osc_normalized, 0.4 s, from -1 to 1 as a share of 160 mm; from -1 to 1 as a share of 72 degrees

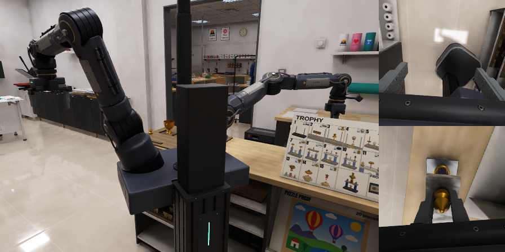R -70 -784 1053, 0 0 -100, -76 65 0, 25. L 277 439 1184, 0 0 -100, 50 -86 0, 110. Base. Camera -768 320 1361, 88 -40 -27, -42 -91 0

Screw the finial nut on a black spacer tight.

[0.003, 0.006, 0.000, -0.003, -0.002, -0.683, 1.00, 0.000, -0.002, 0.001, 0.000, 0.000, 0.000, -1.00, 0.000, 0.000, 0.000]
